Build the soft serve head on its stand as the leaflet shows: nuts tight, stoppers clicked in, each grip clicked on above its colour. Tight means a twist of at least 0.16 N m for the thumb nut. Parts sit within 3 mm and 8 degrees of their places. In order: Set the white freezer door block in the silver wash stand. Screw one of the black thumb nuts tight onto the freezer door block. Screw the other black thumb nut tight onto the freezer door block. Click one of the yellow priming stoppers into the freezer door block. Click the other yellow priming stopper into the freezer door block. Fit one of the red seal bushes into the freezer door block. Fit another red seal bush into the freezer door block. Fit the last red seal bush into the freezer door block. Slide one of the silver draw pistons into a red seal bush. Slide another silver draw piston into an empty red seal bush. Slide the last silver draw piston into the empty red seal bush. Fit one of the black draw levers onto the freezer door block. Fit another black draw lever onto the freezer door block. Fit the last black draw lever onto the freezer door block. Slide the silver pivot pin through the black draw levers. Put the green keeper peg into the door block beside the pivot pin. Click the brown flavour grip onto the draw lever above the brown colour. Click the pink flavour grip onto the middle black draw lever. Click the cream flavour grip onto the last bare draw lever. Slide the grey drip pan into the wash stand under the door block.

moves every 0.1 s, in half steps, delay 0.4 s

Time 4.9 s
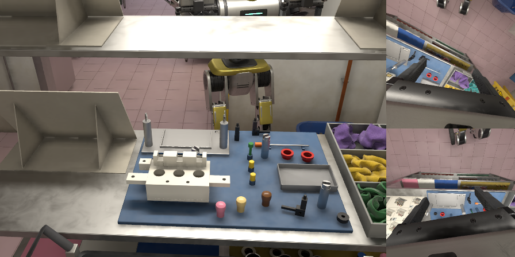C533 R503605572500600500598500519110e456562625 L591602569500600500598500519110e641568616

hold
B501500497
B503500489
B507500478
B511500466
R498500500 L498500498 B514499456
R498500500 B516499446
B519499438
L498500500 B521499432
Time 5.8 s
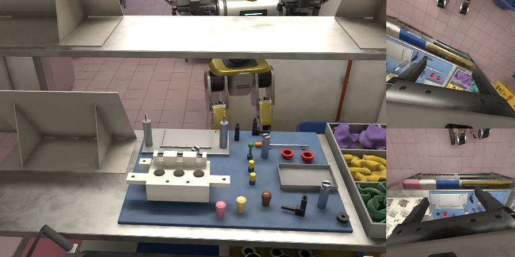C533 R499605572500600500599500514110e454562627 L586602566500600500599500514110e640568613

B523498427
R498502500 B524498422
B524498420
B524498420
B524498421
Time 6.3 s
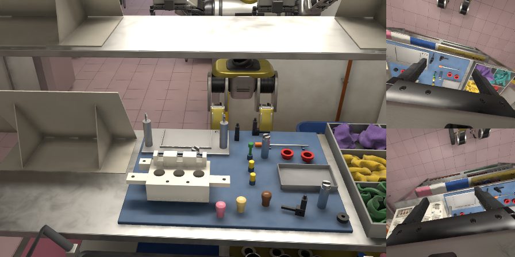C533 R477605579500600500599500489110e446562644 L559602551500600500599500489110e621568582

B523499423
B522499428
B520499434
B518499441
B515499450
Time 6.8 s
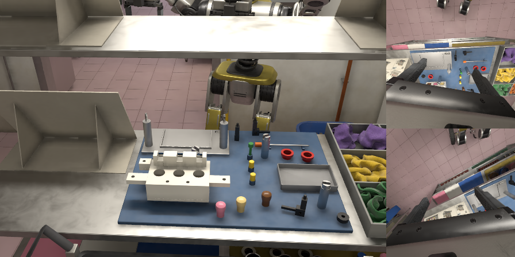C533 R455606593500600500593500463110e443562661 L527602544500600500593500463110e598568559

R502498500 B513499460
B509500470
L502500500 B506500481
R502500498
B505500510
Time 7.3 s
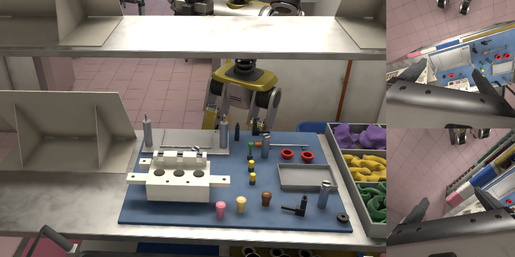C533 R440606608500600500583500444110e444562678 L500602544500600500583500444110e571568543

R500500498 L502500498 B511501529
B518501546
R500502492 B523501556
L502500498 B524501558
L502500500 B521501551
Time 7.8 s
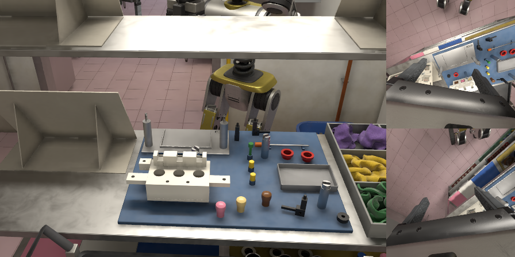C533 R438605608500600500581500442110e444562680 L496602543500600500581500442110e564568539

B515500537
R500498504 B508500519
L498498504
L496498504 B500500500
R500500502 B500500502
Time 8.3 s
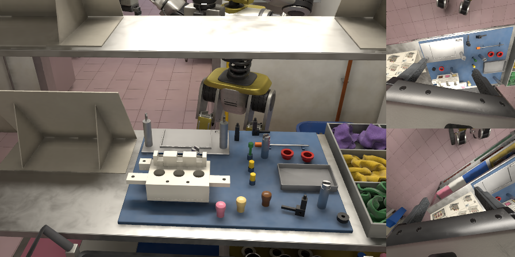C533 R440606576500600500591500458110e432562650 L510603524500600500591500458110e578568534

B502500505
B503500507
B504500508
B504500510
B504500511
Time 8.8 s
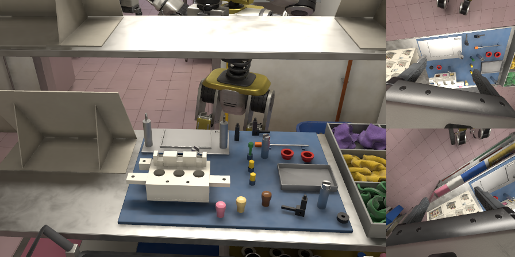C533 R441606573500600500592500461110e431562643 L512602522500600500592500461110e580568534

B505500512
B505500513
B506500514
B506500515
B507500516
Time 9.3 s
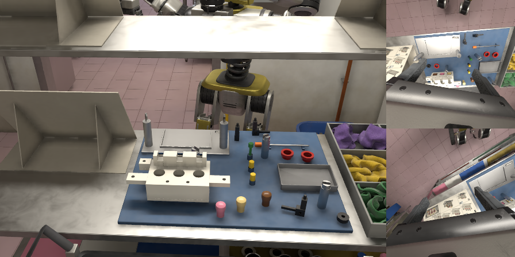C533 R442606568500600500593500464110e430562639 L514602519500600500593500464110e582568533

B507500517
B507500517
B507501517
B507501518
B507500518
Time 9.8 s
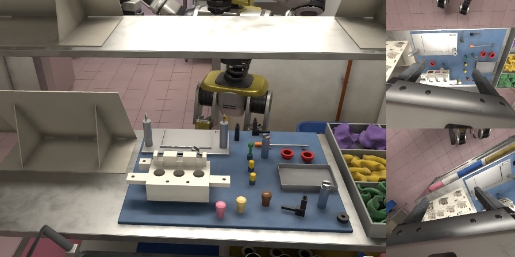C533 R444606558500600500595500470110e428562627 L520602514500600500595500470110e587568532

B507500518
B507500518
B507500518
B507500517
B507500516
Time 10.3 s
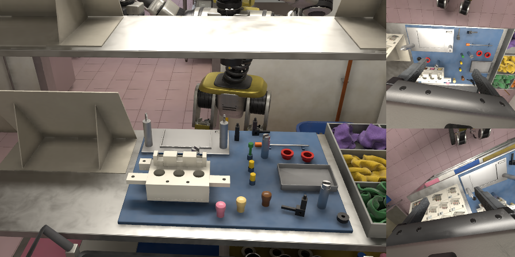C533 R448606548500600500597500476110e427562616 L526602510500600500597500476110e592568532

B507500516
B506500515
B506500514
B505500513
B505500513
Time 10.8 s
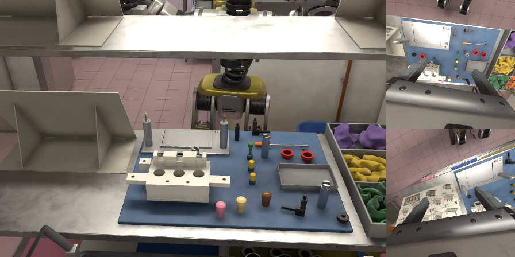C533 R451606540500600500598500482110e426562608 L531602506500600500598500482110e595568532

B504500511
B504500510
B503500508
B503500507
B502500505
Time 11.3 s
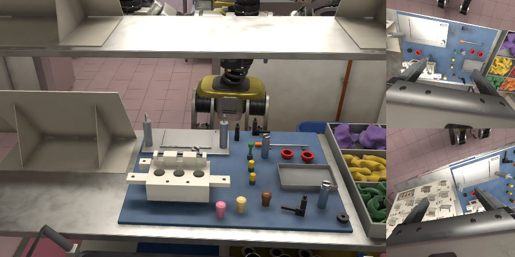C533 R455606533500600500599500487110e426562599 L537602502500600500599500487110e599568532

B502500504
hold
hold
hold
hold
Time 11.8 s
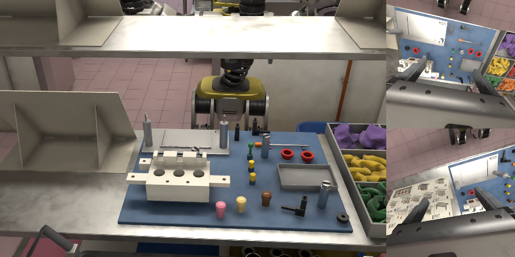C533 R457606529500600500599500489110e427562593 L539602501500600500599500489110e601568532

hold
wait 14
B500500507
B500500522
L502500500 B500500540
R504500498 B500500554
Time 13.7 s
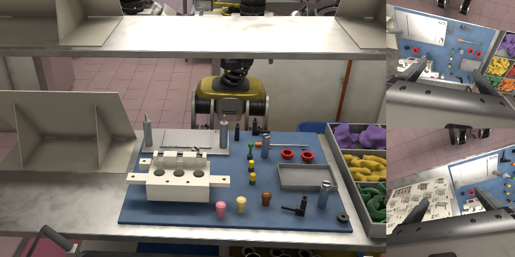C533 R457606529500600500599500489110e427562593 L539602501500600500599500489110e601568532

L504500500 B500500561
L502500500 B500500560
B500500551
B500500536
R498500500 B500500517
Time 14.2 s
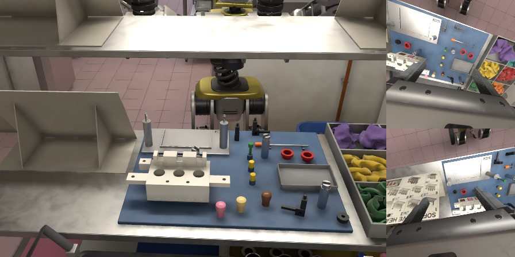C533 R470606517500600500600500504110e431562576 L556602502500600500600500505110e613568542

L496500500
R496500502
hold
R500500500
hold
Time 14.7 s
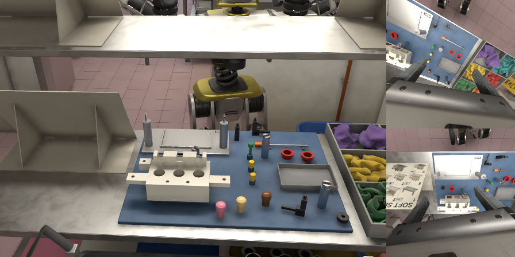C533 R482605510500600500599500516110e435562564 L569602505500600500599500516110e620568551

hold
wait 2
R496500500
R490500502500502500500
R484500501498506500500
R478500503498508500500e489504516
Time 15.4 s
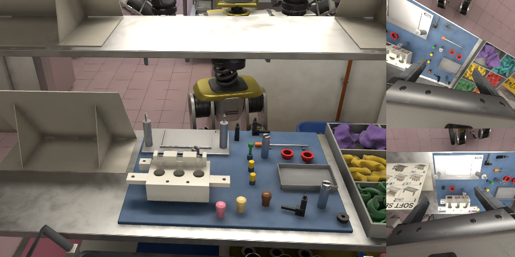C533 R481606510500600500599500515110e435562565 L568602505500600500599500515110e620568551

R472500505498508498500e485506522
R466500507498508498500e481510523
R460502509498510498500e479514525
R456504509498512498500e477518527
R452506510498514496500e475522529
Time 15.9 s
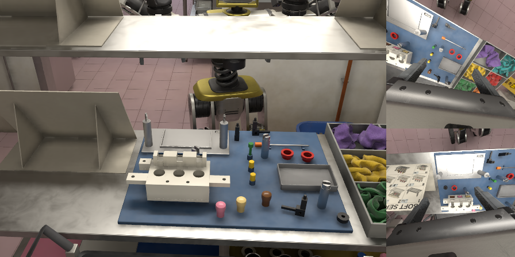C533 R477606511500600499599500511110e433563566 L568602505500600500599500515110e620568551

R452510512498514494500e473526531
R452516514500514494500e471530531
R453520517500512494500e471536529
R457524519500512492500e471540529
R461530517502512492500e471546525
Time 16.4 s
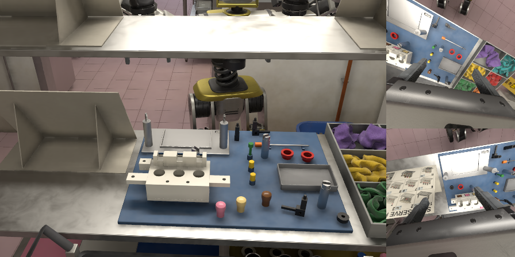C533 R466606513504600497600496501110e427567574 L568602505500600500599500515110e620568551

R465536517502510490500e473550519
R474540513502506490500e475556517
R484540511502504488500e478558509
R494542508504502488500e482558501
R504542504504500488500e484558495
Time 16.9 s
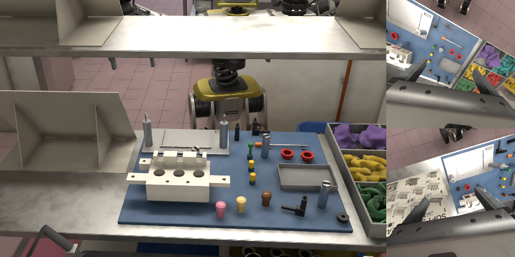C533 R453614518512599496599488488110e418581583 L568602505500600500599500515110e620568551

R512542500504500486500e488558488
R520538495504498486500e493554482
R526534491504498486500e495550474
R532528487504498486500e499548470
R541520483502496488500
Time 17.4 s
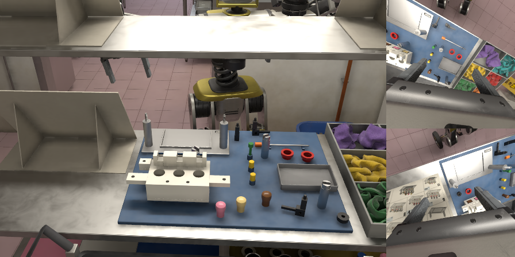C533 R452624520522597499597478486110e414593583 L568602505500600500599500515110e620568551

R545518481504496490500e505534460
R547512479504496490500e509524456 Le502494502
R547510481504494492500e511518456
R551504482502494496500e514510452 Le500498502
R551502482504494500500e516500452 Le500498504
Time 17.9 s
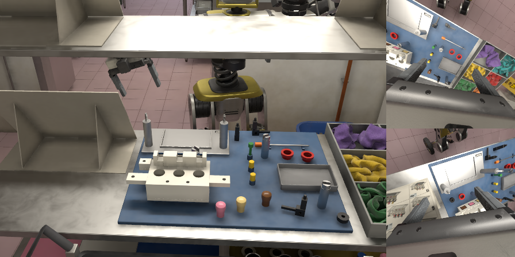C533 R462632516535594503593466488110e413608574 L568602505500600500599500515110e620568551

R547496483502492502500e518492453 Le498500502
R544494485500492506500e519486457 Le498500500
R540492487500494508500e519480461
R536490487500494510500e519474463 Le502506496
R532490489498496512500e519470469
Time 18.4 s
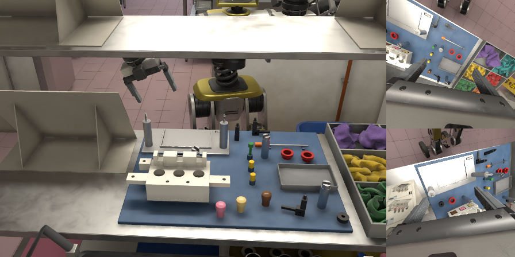C533 R473633511537593508593464491110e416610564 L568602505500600500599500515110e620567551

R528490489498496512500e519468473
R522488491498498514500e519464475
R516486491498500514500e519462479
R512486492495500516500e519462485
R508488492495502516500e516462489
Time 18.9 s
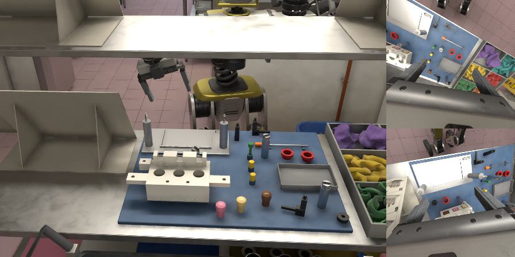C533 R484631508527596509596473497110e422602552 L568603505500600500599500515110e620568550

R504486492496502514500e516462493
R502486492496502514500e514464496
R500488494494504512500e512468498
R498486494494504512500e510470500
R496488496496504510500e510474500
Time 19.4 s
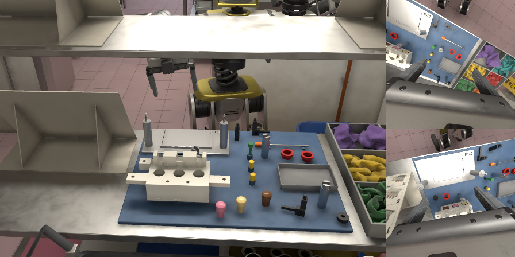C533 R487627505513599506599487497110e427592548 L568602505500600500599500515110e620568550

R496490496498504508500e510478500
R498492496498502508500e508482502
R498494498498502506500e506486502
R498496498498502504500e502490502
hold
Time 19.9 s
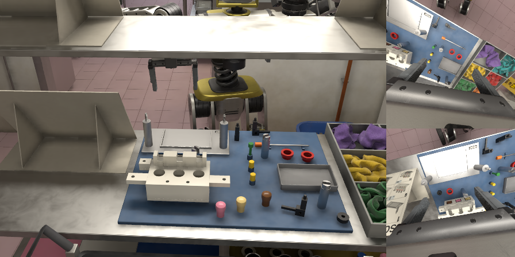C533 R486624504504600502600496494110e429586548 L568602505500600500599500515110e620568551

R498500500
hold
hold
hold
R502506494500500500490
